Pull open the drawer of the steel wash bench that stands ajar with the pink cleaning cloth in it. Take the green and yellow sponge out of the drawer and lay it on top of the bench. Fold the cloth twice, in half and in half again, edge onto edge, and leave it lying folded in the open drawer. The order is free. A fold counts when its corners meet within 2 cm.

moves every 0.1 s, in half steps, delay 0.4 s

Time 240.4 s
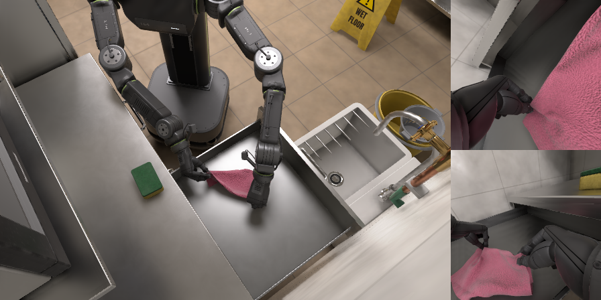C565 R485770352577560480478495403000t513532606i519541605m507541607r492536547l482535543e405734439 L525779332515598491540502592000t512463605i522459605m505462606r492464548l482466544e532723430

R509454519504500502500 L513434534512490497500t502485494m499506496l500499499
R513458525 L519434537513490495500t502483494i496509496m500507496
R516462533506500502500 L520436539516490494500t502482493i495510496m500507496
R518466538506500502500 L524440541518490495500
R522472544506500502500 L526450546519490495500
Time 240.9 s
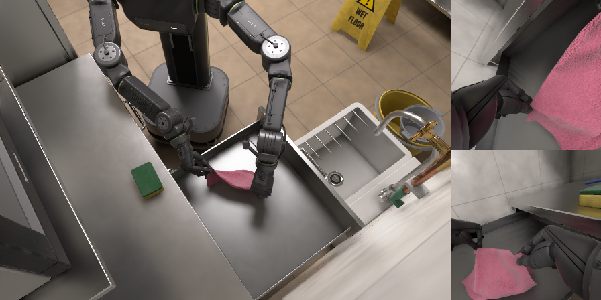C565 R486761354577560480478496403000t513532606i519541605m507541607r492536547l482535543e403729438 L527766338518598498535496594000t512463605i522459605m504462605r492464548l482466544e537715433

R528478551 L530460552519492495500
R533488560504500502500 L534474558519494495500e520482520
R538496569 L535484561518496495500e524482526
R537500571502502501500 L535492561518496495500e524488526
R535502565500502500500 L531496555518498495500
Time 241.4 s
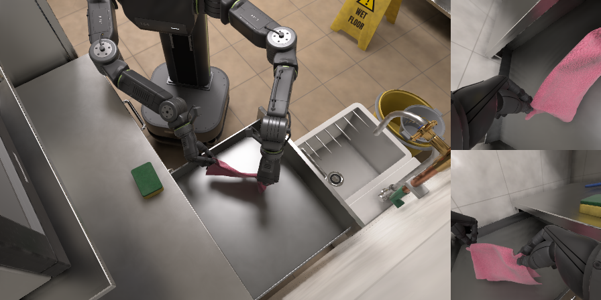C565 R489754360576562482478499403000t513532606i519541605m507541607r492536547l482535543e401725437 L532755346521597510528485595000t513462605i523459605m506463605r492464547l482465543e541709437

R523502547 L522498540
hold
Lt501485494i495509496m499506496r499499499
R500498504 Lt500490496i496507497m499503497
Lt501492497m500503498r499500500
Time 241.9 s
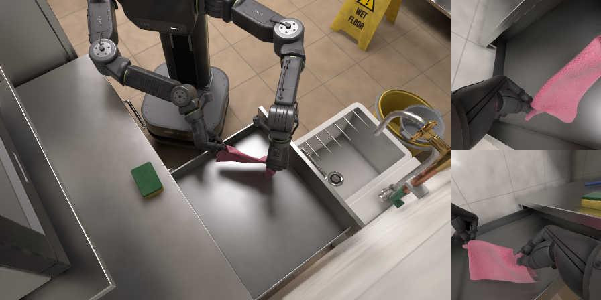C565 R496754372576563482477500403000t513532606i519541605m507541607r492536547l482535543e400724437 L539753357523595521524473593000t513462605i523459605m506463605r492464547l482465543e546706442

Li496506498r500501501l500501501
hold
hold
Lr500500501
R499500502 L499498502
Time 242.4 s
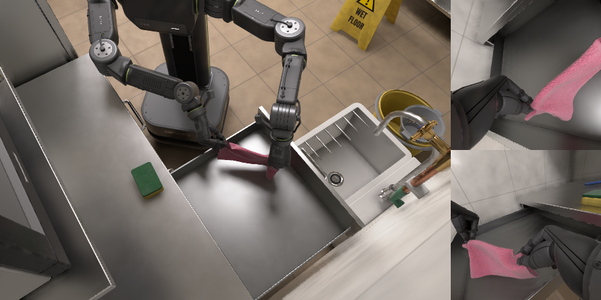C565 R498754374576563482477500403000t513532606i519541605m507541607r492536547l482535543e401725437 L540753359524594524524471592000t513462605i523459605m505463605r491464547l482465543e547706443

hold
hold
hold
hold
hold
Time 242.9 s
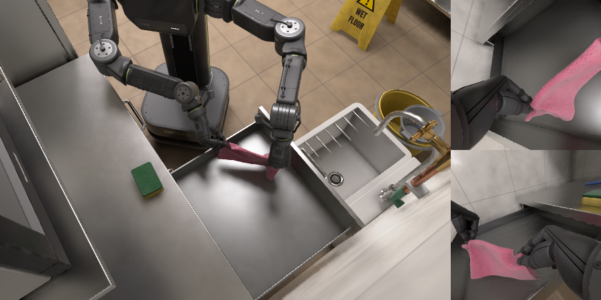C565 R498754374576563482477500403000t513532606i519541605m507541607r492536547l482535543e401725437 L540753359524594524524471592000t512462605i522459605m505463605r491465548l481466544e547706443

hold
hold
hold
hold
hold
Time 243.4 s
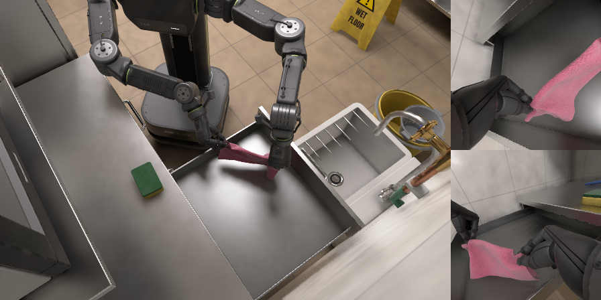C565 R498754374576563482477500403000t513532606i519541605m507541607r492536547l482535543e401725437 L540753359524594524524471592000t512462605i522459605m505463605r491465549l481466544e547706443

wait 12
R496516498500500504500 L494508498497500501500
R494534493501500507500 L488518493495500502500
R490546487500500509500 L483526484491500500500
R486546481501500507500 L479528478488502502500
R480536472 L477524468486504503500
R475526463 L475518463485506504500
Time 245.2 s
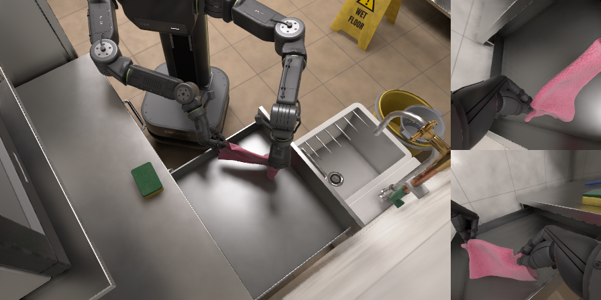C565 R498755374575564482477500403000t513532606i519541605m507541607r492536547l482535543e401725437 L540754358524594523524471593000t512462605i522459605m505463605r491465549l481466544e547706443

R470516459498502499500 L473516458482508505500
R471512457 L473518456482508505500t501490497
R470508459497500497500 L473524456481508505500
R473508462495498496500 L474530458482508505500t501489496i496507497r500500499
R474508465495498496500 L474538460482508505500t501487496i496508497m499504498r500499499
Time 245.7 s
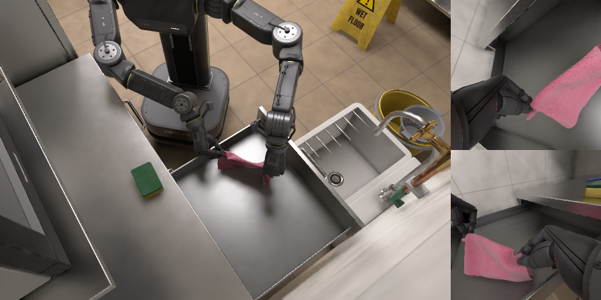C565 R495763368573566483477500403000t513532606i519541605m507541607r492536547l482535543e403728438 L536759352522596515527479594000t512462605i522459605m505463605r491465549l481466544e545708441

R475508467493498497500 L476542461482508505500t501486495i496509496m499505497l500499499
R476508470493498497500 L475544463484508506500t502484494i496510496m499506497r500499499
R476510474493500495500 L478546466485508504500t502483493i495511495m500506496
R477512477495500496500 L477548468488508503500
R480514480495500496500 L479550469490508502500
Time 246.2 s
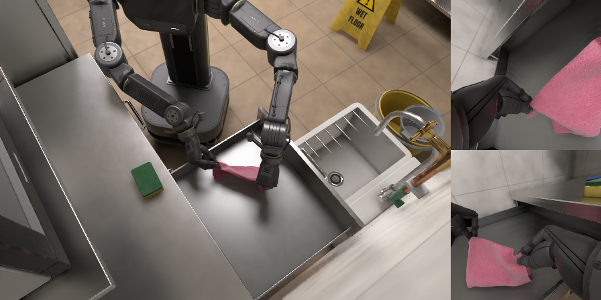C565 R490765360574564482478499403000t513532606i519541605m507541607r492536547l482535543e403729438 L531764343519598503532491594000t512461605i522458606m504463605r491464548l481466544e542712437

R484514482495500496500 L478550471490506502500
R485514485495500496500 L481548474492506503500
R487510490 L486534483
Lt501486495i495510496m500505497
Lt501488496i495509497m500504498
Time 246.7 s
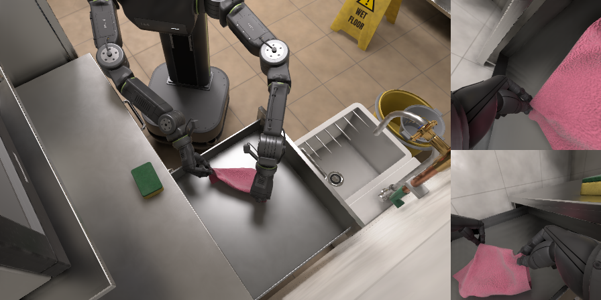C565 R486768354576562480478496402000t513532606i519541605m507541607r492536547l482535543e404731438 L527774335516599494538499593000t513461605i523458606m504463604r491464547l481465543e537718433

Lt501493497i496507497m501502499
L497498503498500499500l501500501
Lr500501501l501501501
hold
hold
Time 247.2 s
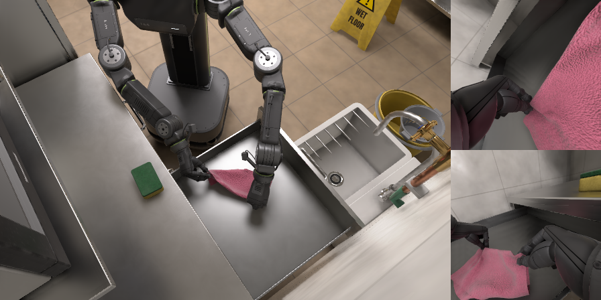C565 R484770352577560479478494403000t513532606i519541605m507541607r492536547l482535543e405733439 L525780332515599491540502592000t513461605i522457606m504464604r491464547l481465543e532723430

L498496504
hold
R498498506 L498494504
hold
hold
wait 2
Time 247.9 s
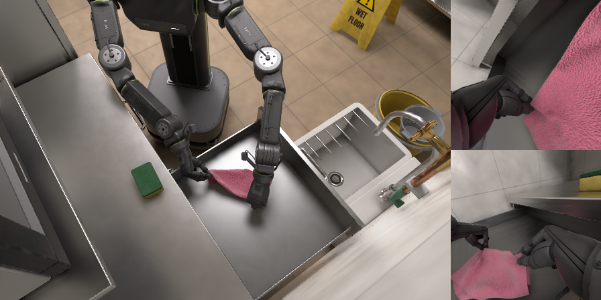C565 R484770352577560479478494403000t513532606i519541605m507541607r492536547l482535543e405733439 L525780332515598491540503592000t514463605i522458605m505464604r491465548l482466544e532723430

hold
hold
hold
hold
hold
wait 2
